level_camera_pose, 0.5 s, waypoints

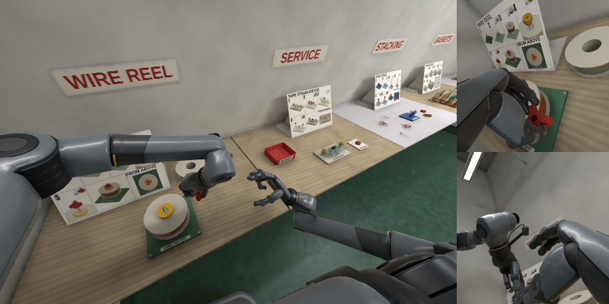R 93 456 306, -96 -1 -29, -20 -70 68, 72, tips 17 2 124, 28 91 125, 6 91 124, -13 40 66. L -118 494 320, -1 100 0, 96 1 -29, 29, tips 16 -22 123, 26 -71 125, 6 -65 123, -13 -42 57. Base. Camera 656, 0 67 74, 100 0 0
R523614326404499471480430568072t500500500i500500500m500500500r500500500 L471624330499600500596501471029t500500500i500500500m500500500r500500500 B500500500

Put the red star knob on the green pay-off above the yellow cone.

Rt500499500 L445620318500600499600500491015t503485497i499512497m500502499
